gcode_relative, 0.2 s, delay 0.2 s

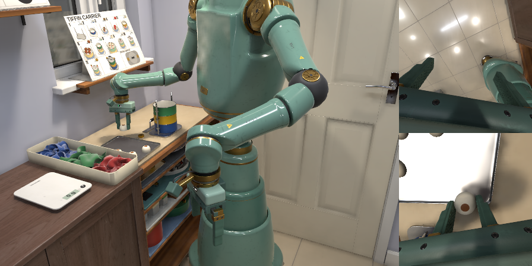R 381 -407 869, 6 9 -99, 82 -57 0, 38. L 383 524 958, 0 0 -100, 0 -100 0, 110. Base. Camera 660 1142 1489, -36 -84 -40, -91 41 -3

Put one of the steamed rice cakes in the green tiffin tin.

T1 G91 G1 X-43.2 Y-11.9 Z28.5 A0.0 B0.0 C-14.7 S34.7
